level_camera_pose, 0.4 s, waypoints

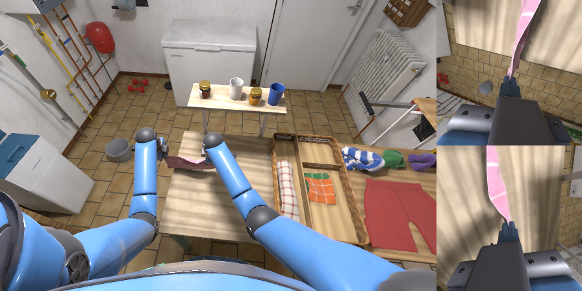R -30 771 473, -5 96 26, 9 -25 96, 2. L -263 772 496, 2 97 26, -10 26 -96, 2. Base. Head 6 54. Camera 918, 0 81 58, 100 0 0
R492693368495596526509475596002 L434693374502597526490526404002 B500500500 E500500

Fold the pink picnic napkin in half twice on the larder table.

R493694366494596527510473596003 L434694372502596527490527404003
